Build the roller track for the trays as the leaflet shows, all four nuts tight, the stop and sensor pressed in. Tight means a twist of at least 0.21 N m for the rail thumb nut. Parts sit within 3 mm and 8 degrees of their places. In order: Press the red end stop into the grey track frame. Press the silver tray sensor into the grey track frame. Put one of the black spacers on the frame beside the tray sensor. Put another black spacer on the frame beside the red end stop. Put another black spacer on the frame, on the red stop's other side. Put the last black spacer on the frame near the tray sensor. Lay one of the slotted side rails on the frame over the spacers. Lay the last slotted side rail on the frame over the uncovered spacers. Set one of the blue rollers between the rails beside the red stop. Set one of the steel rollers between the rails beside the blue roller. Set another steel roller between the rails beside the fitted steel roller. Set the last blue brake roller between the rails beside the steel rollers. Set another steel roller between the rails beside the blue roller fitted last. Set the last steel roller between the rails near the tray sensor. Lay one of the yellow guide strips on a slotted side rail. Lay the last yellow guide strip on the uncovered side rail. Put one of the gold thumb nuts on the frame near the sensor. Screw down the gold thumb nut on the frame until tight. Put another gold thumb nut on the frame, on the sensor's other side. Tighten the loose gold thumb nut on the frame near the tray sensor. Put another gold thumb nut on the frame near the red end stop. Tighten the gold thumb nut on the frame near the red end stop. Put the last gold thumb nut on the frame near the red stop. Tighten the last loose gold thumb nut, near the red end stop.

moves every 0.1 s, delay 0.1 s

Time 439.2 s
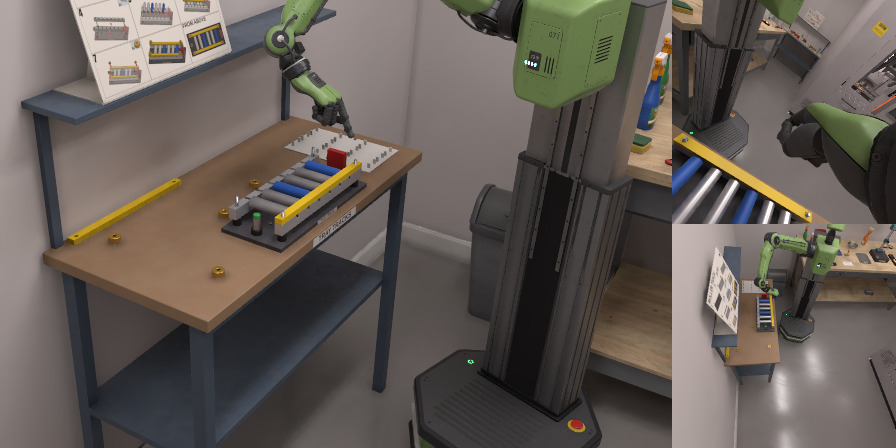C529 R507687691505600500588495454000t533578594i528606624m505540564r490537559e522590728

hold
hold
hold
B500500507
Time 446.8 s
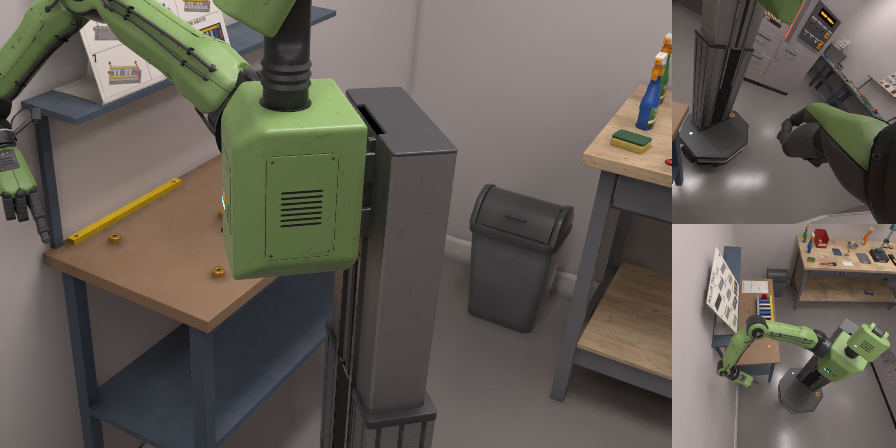C529 R379686570504600497554495416000t533578594i528606624m505540564r490537559e411589595

R500500500
hold
hold
hold
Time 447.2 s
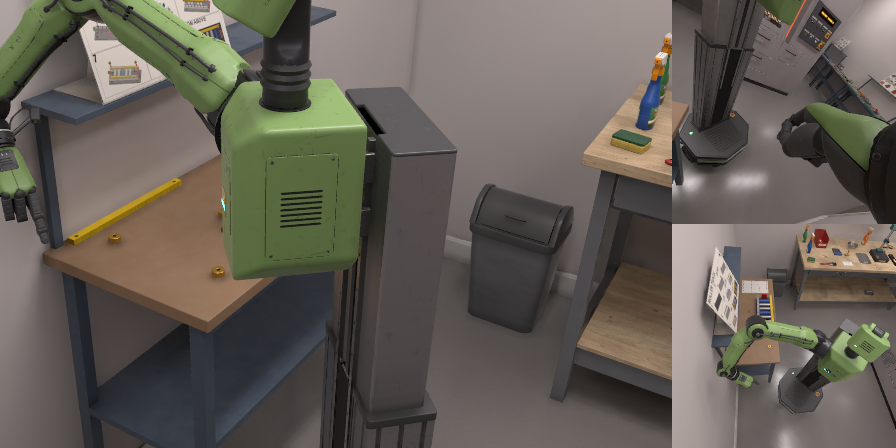C529 R379686570504600497554495416000t533578594i528606624m505540564r490537559e410589594

R502509501501505500500
R504520504502511501500
R506529506502516502500
R507533507503518502500
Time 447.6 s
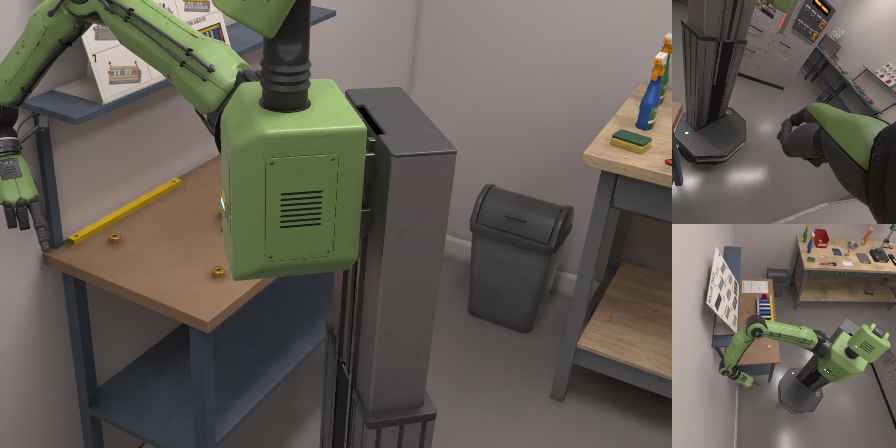C529 R380694571503600499542498409000t533578594i528606624m505540564r490537559e412593599

R508534508503519503500
R507533508503519503500
R507531509504518504500
R506530511504518504500
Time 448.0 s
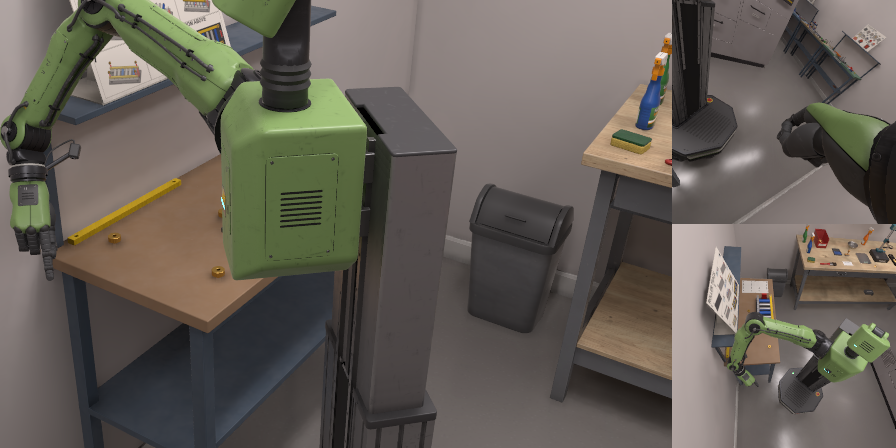C529 R384708575499600504515504401000t533578594i528606624m505540564r490537559e416600607

R506528514504518504500
R506526516504519503500
R505524518504519503500
R504522520504518503500
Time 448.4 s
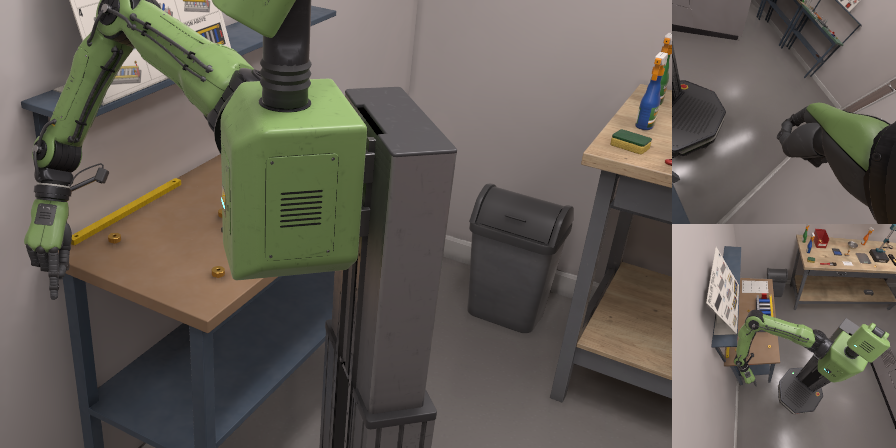C529 R386719582497599511487510401000t533578594i528606624m505540564r490537559e421607614

R504520522504518502500
R504518524503519502500
R502516527503519502500
R501515530503519501500
